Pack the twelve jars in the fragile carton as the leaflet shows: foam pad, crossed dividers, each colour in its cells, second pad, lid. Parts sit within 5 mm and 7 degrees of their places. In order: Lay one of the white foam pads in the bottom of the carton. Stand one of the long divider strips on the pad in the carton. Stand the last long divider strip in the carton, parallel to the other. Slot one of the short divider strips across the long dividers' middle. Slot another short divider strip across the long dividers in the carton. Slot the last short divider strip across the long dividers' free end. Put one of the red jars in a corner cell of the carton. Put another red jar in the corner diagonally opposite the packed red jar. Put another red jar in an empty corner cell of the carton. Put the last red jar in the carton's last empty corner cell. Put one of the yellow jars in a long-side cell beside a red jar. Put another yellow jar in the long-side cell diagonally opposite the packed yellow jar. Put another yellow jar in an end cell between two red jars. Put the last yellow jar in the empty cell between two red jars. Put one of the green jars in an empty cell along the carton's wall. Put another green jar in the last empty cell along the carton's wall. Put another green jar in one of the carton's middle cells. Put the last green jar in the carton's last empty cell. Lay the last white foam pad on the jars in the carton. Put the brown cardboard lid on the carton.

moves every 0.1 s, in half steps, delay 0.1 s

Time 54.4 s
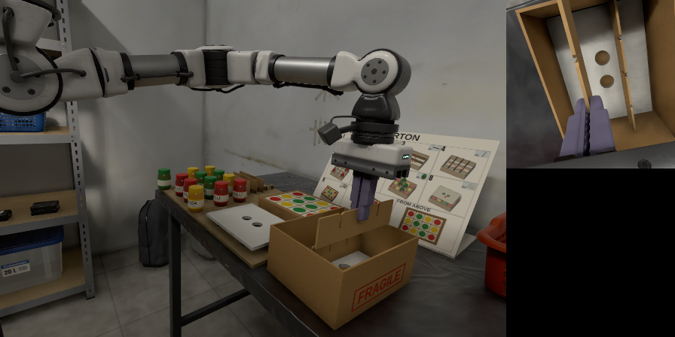C514 R547545352500600500445500583002e477478408

hold
R500502500
R500504500
R500506500
R500506500
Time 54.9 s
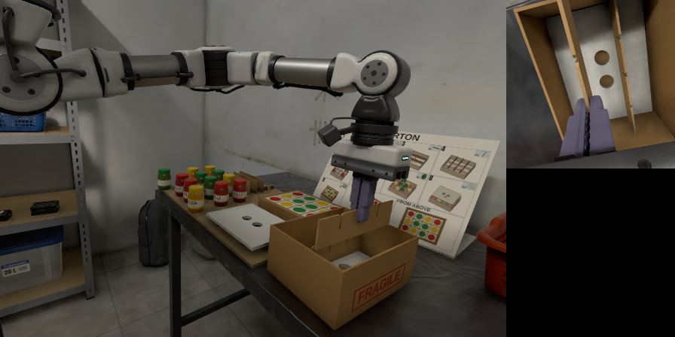C514 R547545353500600500445500583002e477478408

R500506502
R500508502
R500508500
R500510500
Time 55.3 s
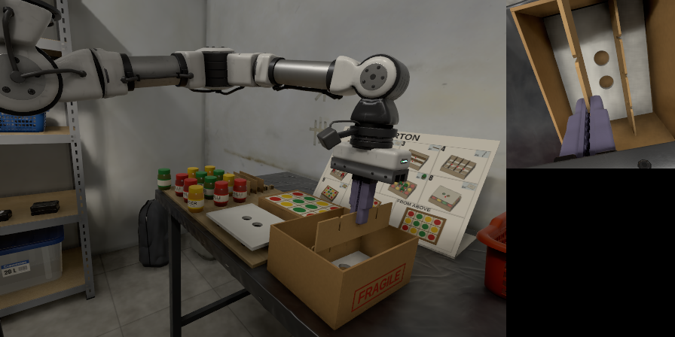C514 R547547353500600500445500583002e477479409

R502514498
R500518500
R500520500
R500518502500500498500
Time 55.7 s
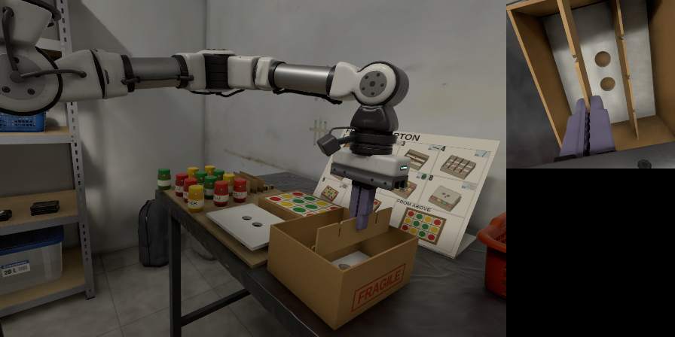C514 R548549353500600500445500583002e477480408

R500518500
R500518500
R500520498
R500520498
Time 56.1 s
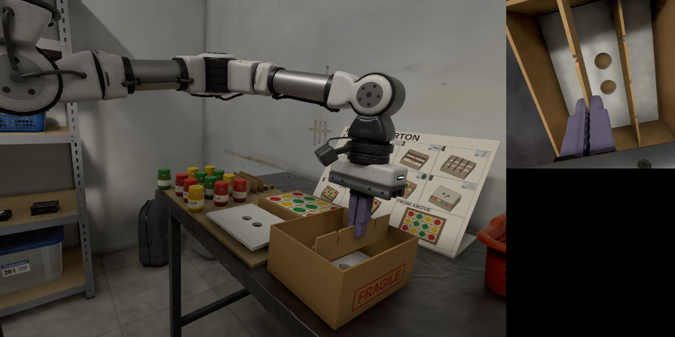C514 R547553353500600500445500583002e477482409

R498520498
R498518500
R500520500
R500520500
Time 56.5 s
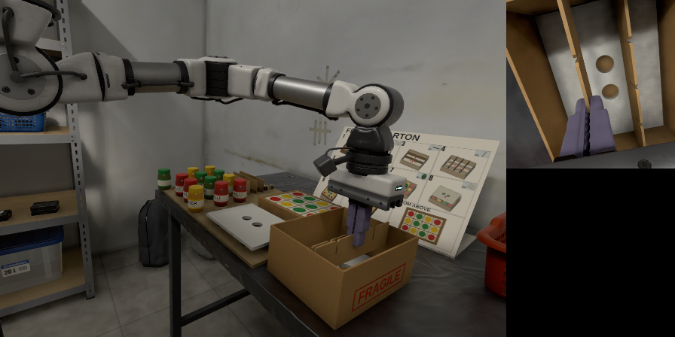C514 R547557352500600500445500583002e478484409

R500520500
R500518502
R500520502
R500520500
